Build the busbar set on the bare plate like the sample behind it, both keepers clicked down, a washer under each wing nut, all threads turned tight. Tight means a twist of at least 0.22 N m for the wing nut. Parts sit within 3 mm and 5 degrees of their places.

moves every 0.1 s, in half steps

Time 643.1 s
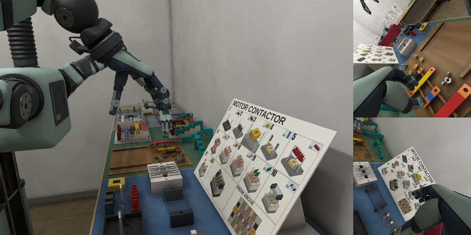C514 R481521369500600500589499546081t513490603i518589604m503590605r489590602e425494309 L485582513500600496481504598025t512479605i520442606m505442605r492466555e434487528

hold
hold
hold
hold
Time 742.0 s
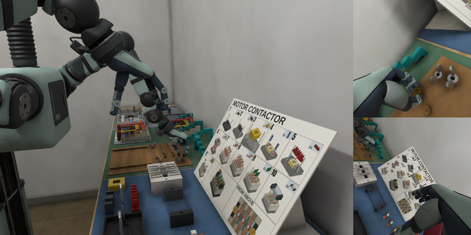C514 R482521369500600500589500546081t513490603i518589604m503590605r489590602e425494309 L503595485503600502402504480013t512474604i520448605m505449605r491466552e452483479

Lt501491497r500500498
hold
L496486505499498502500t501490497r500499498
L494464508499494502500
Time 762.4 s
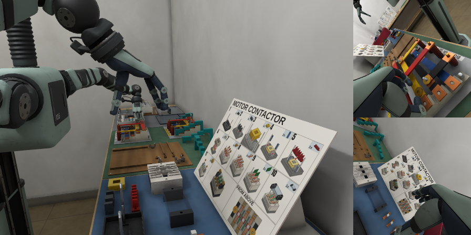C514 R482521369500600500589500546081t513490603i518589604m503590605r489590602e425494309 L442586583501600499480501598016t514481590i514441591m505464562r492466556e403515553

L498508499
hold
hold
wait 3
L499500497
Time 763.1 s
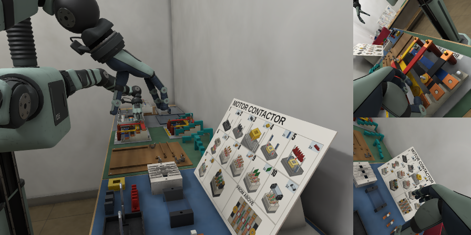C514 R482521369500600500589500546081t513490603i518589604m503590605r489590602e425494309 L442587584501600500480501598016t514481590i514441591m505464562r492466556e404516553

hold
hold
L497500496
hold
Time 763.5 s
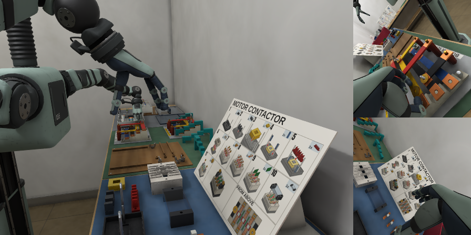C514 R482521369500600500589500546081t513490603i518589604m503590605r489590602e425494309 L442588583501600500480501598016t514481590i514441591m505464562r492466556e404516553

L498500499
L498500499
hold
L497500496
Li500499500
hold
hold
Li500499501
hold
L499500497
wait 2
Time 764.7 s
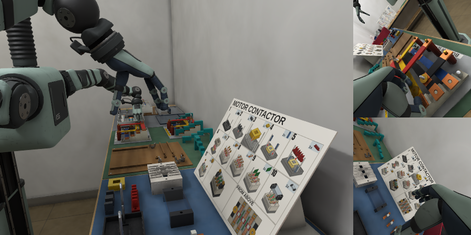C514 R482521369500600500589500546081t513490603i518589604m503590605r489590602e425494309 L442588583501600499480501598016t514481590i514441591m505464562r492466556e404517553

L498500499
Li499498501
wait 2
Lt500497500i500503501
Lt501495500i501504500
Li501505500
Li501505500
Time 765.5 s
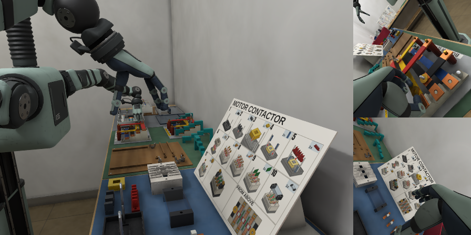C514 R482521369500600500589500546081t513490603i518589604m503590605r489590602e425494309 L442588583501600499480501598011t514477590i515444591m505464562r492466556e404517553

Lt500498500i500504500
Li500504501
Lt500498500i500504501
Lt500501500i500501500
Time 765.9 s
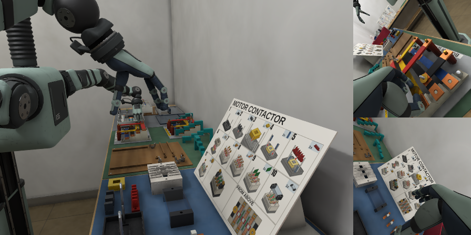C514 R482521369500600500589500546081t513490603i518589604m503590605r489590602e425494309 L442588583501600500480501598008t514476591i515447592m505464562r492466556e404517553

Lt500498498i500503498m500500498r500500498
Lm500500497
Lt501495499i501504499r500500497
Lt501496499m500500497
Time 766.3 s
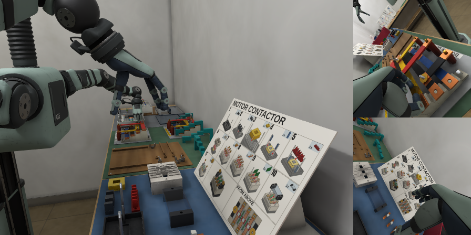C514 R482521369500600500589500546081t513490603i518589604m503590605r489590602e425494309 L442588584501600500480501598007t514476590i515448591m505464560r492466554e404517553

Lr500500498
Lm501500497r500500498
Lt500497499r500500498
hold
Lm500499498r500500498
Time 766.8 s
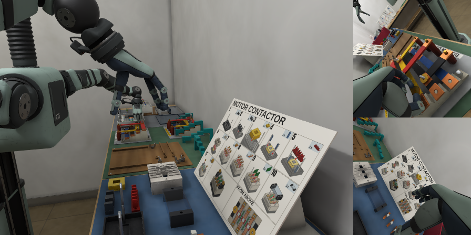C514 R482521369500600500589500546081t513490603i518589604m503590605r489590602e425494309 L442588583501600500480501598007t515476590i515448591m506463556r492466550e404517553

hold
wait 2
L498492499m500500499r500499499
L496484498
L497480496t500496498i500504498
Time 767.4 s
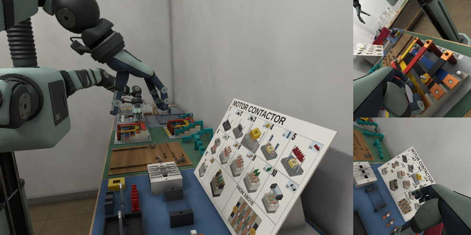C514 R482521369500600500589500546081t513490603i518589604m503590605r489590602e425494309 L442587584501600499480501598007t515475590i515449591m506463554r492465549e403516553

L497478496
L499478497
L499480497t500496499
hold
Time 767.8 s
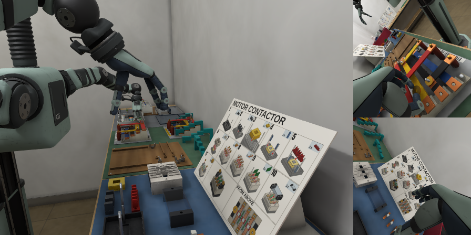C514 R482521369500600500589500546081t513490603i518589604m503590605r489590602e425494309 L442583583501600500480501598007t515475590i515449591m506463554r492465548e403514553

L498494499
hold
hold
L497490496498486499500
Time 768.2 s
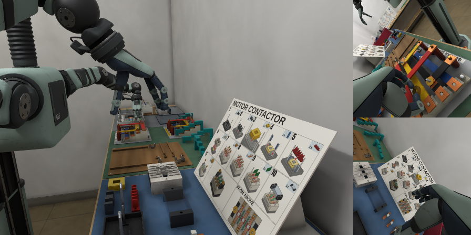C514 R482521369500600500589500546081t513490603i518589604m503590605r489590602e425494309 L442582584501600499480501598007t514475591i515449591m506463554r492465548e403514553

L501480494498470499500
L505470489499454502500
L512466484499442502500
L522472473497436501500
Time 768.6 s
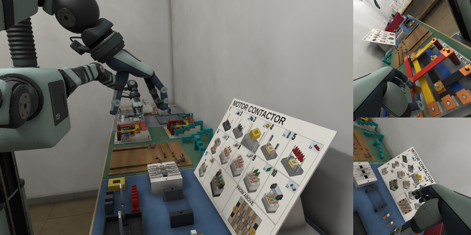C514 R482521369500600500589500546081t513490603i518589604m503590605r489590602e425494309 L443577582500600499451501587007t514475591i515449591m506463554r492465548e399507553

L527482466497434501500e531410473
L527490466496434503500
L524496472499436502500
L520504476499444502500
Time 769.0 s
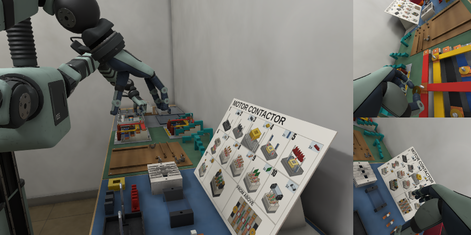C514 R482521369500600500589500546081t513490603i518589604m503590605r489590602e425494309 L449575576499600497416501554007t514475591i515449591m506463554r492465548e406489546

L516508481499454502500
L509514486500470500500
L506516492502482501500
L503512495
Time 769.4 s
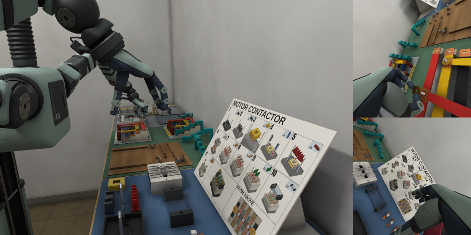C514 R482521369500600500589500546081t513490603i518589604m503590605r489590602e425494309 L451578573499600497405500531007t514475591i515449591m506463554r492465548e410484542

hold
hold
hold
L498502499505500503500
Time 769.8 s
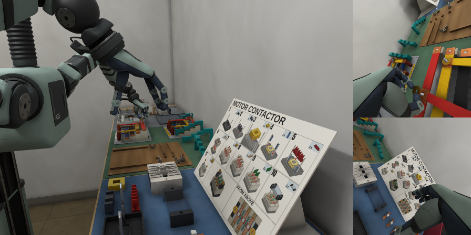C514 R482521369500600500589500546081t513490603i518589604m503590605r489590602e425494309 L452578573498600498405499531007t514475591i515449591m506463554r492465548e411484542

L500506500508500506500
L500504500506500505500
hold
L496500498
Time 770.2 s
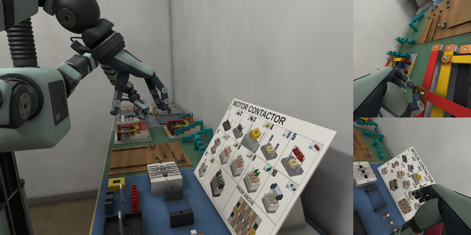C514 R482521369500600500589500546081t513490603i518589604m503590605r489590602e425494309 L452579573495600502405495531007t514475591i515449591m506463554r492465548e414483541

hold
hold
hold
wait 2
L498500499498500499500
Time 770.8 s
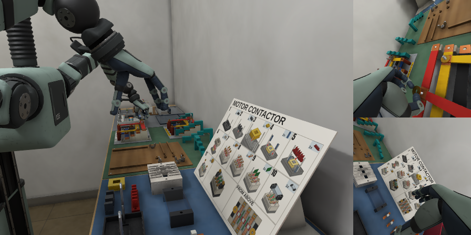C514 R482521369500600500589500546081t513490603i518589604m503590605r489590602e425494309 L452580573495600501405495531007t514475591i515449591m506463554r492465548e414483541

hold
hold
hold
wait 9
L498500499
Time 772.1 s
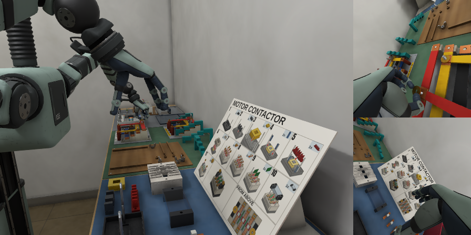C514 R482521369500600500589500546081t513490603i518589604m503590605r489590602e425494309 L452580573496600501405496531007t514475591i515449591m506463554r492465548e413484541

hold
L498502499
hold
hold
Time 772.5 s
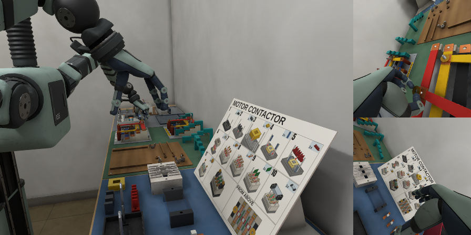C514 R482521369500600500589500546081t513490603i518589604m503590605r489590602e425494309 L452580573496600501405496531007t514475591i515449591m506463554r492465548e413484541

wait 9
L496500498
hold
hold
L498498499t501497499i500503499
Lm500500501r500500501
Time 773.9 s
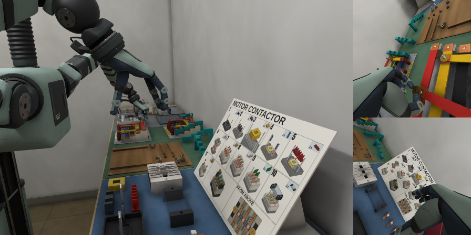C514 R482521369500600500589500546081t513490603i518589604m503590605r489590602e425494309 L452580573496600501405496531007t514475591i515449591m506463554r492465548e413484541

Lm500500502
hold
hold
hold
L499500497m500500501r500500501
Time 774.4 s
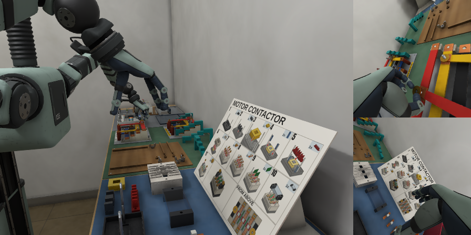C514 R482521369500600500589500546081t513490603i518589604m503590605r489590602e425494309 L452580573496600501405496531007t515475591i515449592m506463556r492465549e413484541

L498504499
L498506499
L498506499
L498506499
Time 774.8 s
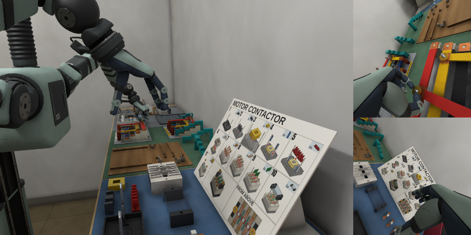C514 R482521369500600500589500546081t513490603i518589604m503590605r489590602e425494309 L452582573496600501405496531007t515475591i515449592m506463557r492465550e413485542

L498508499
L498508499
L498508499
L498506499
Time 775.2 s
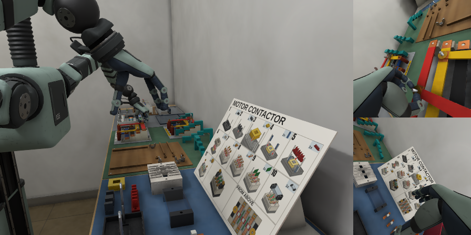C514 R482521369500600500589500546081t513490603i518589604m503590605r489590602e425494309 L452584573496600501405496531007t515475591i515449591m506463557r492465550e414486542

hold
L498498499
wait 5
Lt500498499i500502499
Lt500499500i500501500
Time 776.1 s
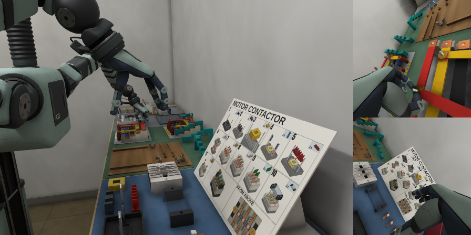C514 R482521369500600500589500546081t513490603i518589604m503590605r489590602e425494309 L452584573496600501405496531007t515475591i515449591m506463557r492465550e414487542

Lt500501500i500499500
hold
Lt500501500
Lt499503500i499495500m500500502r500501502
Lt499504500i499494500m500500504r500501503
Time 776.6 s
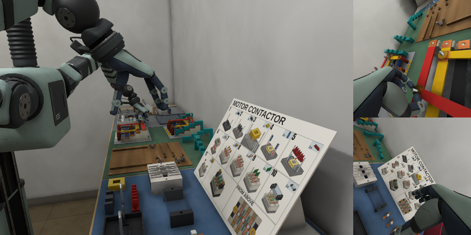C514 R482521369500600500589500546081t513490603i518589604m503590605r489590602e425494309 L452584573496600501405496531009t515477591i515448591m506463557r492465550e414487542

L497498496t499503500m500500504r500501504
Lt500501500m500500503
Lm500500502r500500502
hold
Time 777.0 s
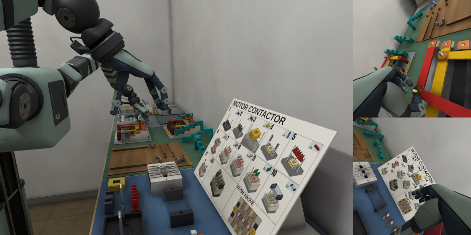C514 R482521369500600500589500546081t513490603i518589604m503590605r489590602e425494309 L452584573496600501405496531014t514479591i514442591m506463561r492466554e414486542

L498484499r500500501
L498462499
L498444499
L499436497
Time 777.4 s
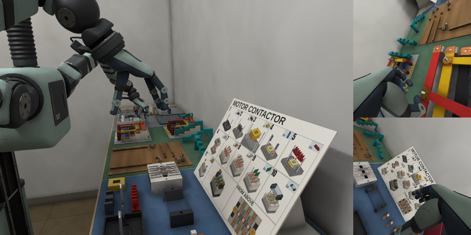C514 R482521369500600500589500546081t513490603i518589604m503590605r489590602e425494309 L452575573496600501405496531014t514479591i514442591m506463562r492466555e413482540

L497444496
L498456499
L498474499
hold
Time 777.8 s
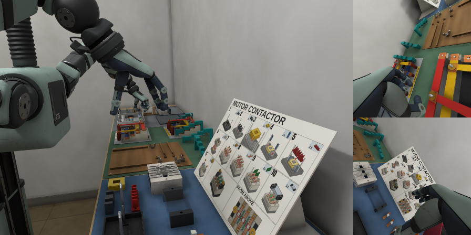C514 R482521369500600500589500546081t513490603i518589604m503590605r489590602e425494309 L452568573496600501405496531014t514479591i514442591m506463562r492466555e411477537

L498498499
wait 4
L498500499
hold
hold
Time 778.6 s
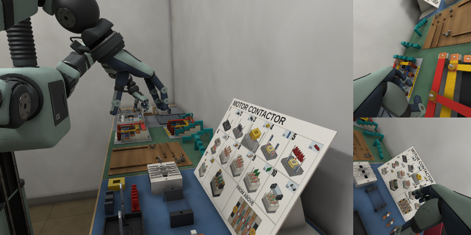C514 R482521369500600500589500546081t513490603i518589604m503590605r489590602e425494309 L452568573496600501405496531014t514479591i514442591m506463562r492466555e411477537

hold
L496498498t500501501i500498503m500500502
Lt500507508i500490510m499499514
Lt500519513i501479513m498484533
Lt500526512i503476510m499463540
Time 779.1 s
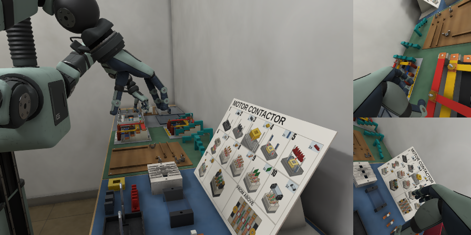C514 R482521369500600500589500546081t513490603i518589604m503590605r489590602e425494309 L451568573496600501405496531035t514490601i514427603m504459584r492466555e411477537

Lt500525505i504481504m500453529
Lt499516500i505491501m501462512
Li504495499m501477502
hold
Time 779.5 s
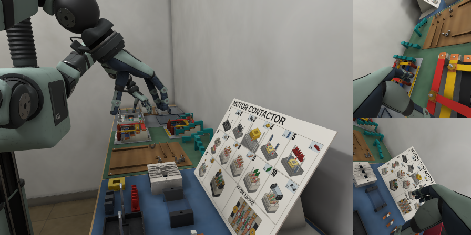C514 R482521369500600500589500546081t513490603i518589604m503590605r489590602e425494309 L451568573496600501405496531081t513510603i519413605m505413605r492466555e411477537

Lt499500500i501501500m501501500
L508490493500490500500t499496501i500505501m501508500
L522478486500476500500t500493502i500509501m500511500
L547476471500462500500t500490501i500510500m500511500
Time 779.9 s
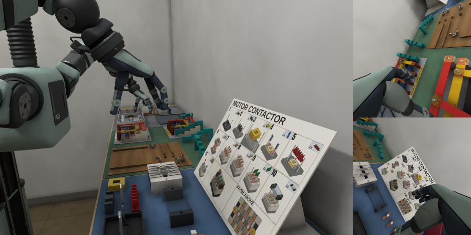C514 R482521369500600500589500546081t513490603i518589604m503590605r489590602e425494309 L455565571495600500402495519074t513506604i520419606m505421605r492466555e412474535

L569486457500450500500t500489501i500511500m500511500
L584498449502442501500t500489500i500510500m500511500
L589504447503438499500t500490500i500511500m500512500
L590506445501438498500t500491500i500511500m500512500
